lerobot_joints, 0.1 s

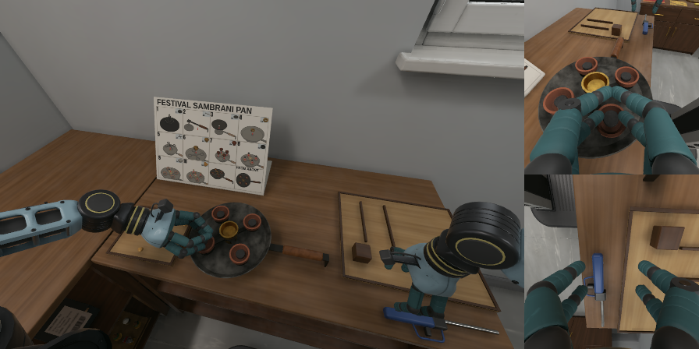R joints 54 75 -62 137 79 -91 57, 334 -246 105, 0 0 -100, 100 4 0, 66, tips 19 -41 132, 19 41 131, -19 41 131, -19 -41 131. L joints 69 99 -98 129 141 -38 2, 347 209 117, 22 -81 -54, -97 -26 0, 0, tips 19 6 131, 19 -6 132, -19 -18 131, -19 17 131. Torso joints 640. Base. Head 12 45. Camera 132 17 582, 69 15 -71, 21 -98 0
{"right_j1.pos": 53.6, "right_j2.pos": 75.3, "right_j3.pos": -61.7, "right_j4.pos": 137.3, "right_j5.pos": 78.7, "right_j6.pos": -91.4, "right_j7.pos": 57.1, "right_grip.pos": 59, "right_thumb_x.pos": 18.6, "right_thumb_y.pos": -40.6, "right_thumb_z.pos": 131.5, "right_index_x.pos": 18.6, "right_index_y.pos": 41.1, "right_index_z.pos": 130.7, "right_middle_x.pos": -18.6, "right_middle_y.pos": 41.1, "right_middle_z.pos": 131.2, "right_ring_x.pos": -18.6, "right_ring_y.pos": -41.5, "right_ring_z.pos": 131.1, "left_j1.pos": 69.1, "left_j2.pos": 99.5, "left_j3.pos": -98.2, "left_j4.pos": 128.6, "left_j5.pos": 140.8, "left_j6.pos": -38.1, "left_j7.pos": 1.7, "left_grip.pos": 0, "left_thumb_x.pos": 18.6, "left_thumb_y.pos": 6.3, "left_thumb_z.pos": 131.1, "left_index_x.pos": 18.6, "left_index_y.pos": -5.9, "left_index_z.pos": 131.6, "left_middle_x.pos": -18.6, "left_middle_y.pos": -18.2, "left_middle_z.pos": 130.7, "left_ring_x.pos": -18.6, "left_ring_y.pos": 17.1, "left_ring_z.pos": 130.8, "t1.pos": 639.5, "forward.pos": 0.0, "left.pos": 0.0, "turn_left.pos": 0.0, "pan.pos": 12.0, "tilt.pos": 44.9}

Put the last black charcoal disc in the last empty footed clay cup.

{"right_j1.pos": 53.6, "right_j2.pos": 75.3, "right_j3.pos": -61.7, "right_j4.pos": 137.3, "right_j5.pos": 78.7, "right_j6.pos": -91.4, "right_j7.pos": 57.1, "right_grip.pos": 59, "right_thumb_x.pos": 18.6, "right_thumb_y.pos": -40.8, "right_thumb_z.pos": 131.5, "right_index_x.pos": 18.6, "right_index_y.pos": 41.3, "right_index_z.pos": 130.7, "right_middle_x.pos": -18.6, "right_middle_y.pos": 41.9, "right_middle_z.pos": 131.1, "right_ring_x.pos": -18.6, "right_ring_y.pos": -42.1, "right_ring_z.pos": 131.0, "left_j1.pos": 68.8, "left_j2.pos": 99.1, "left_j3.pos": -98.6, "left_j4.pos": 128.3, "left_j5.pos": 140.8, "left_j6.pos": -37.5, "left_j7.pos": 1.3, "left_grip.pos": 0, "left_thumb_x.pos": 18.6, "left_thumb_y.pos": 2.2, "left_thumb_z.pos": 130.1, "left_index_x.pos": 18.6, "left_index_y.pos": 0.6, "left_index_z.pos": 128.7, "left_middle_x.pos": -18.6, "left_middle_y.pos": -15.0, "left_middle_z.pos": 129.8, "left_ring_x.pos": -18.6, "left_ring_y.pos": 13.5, "left_ring_z.pos": 129.7, "t1.pos": 639.5, "forward.pos": 0.0, "left.pos": 0.0, "turn_left.pos": 0.0, "pan.pos": 12.1, "tilt.pos": 44.9}
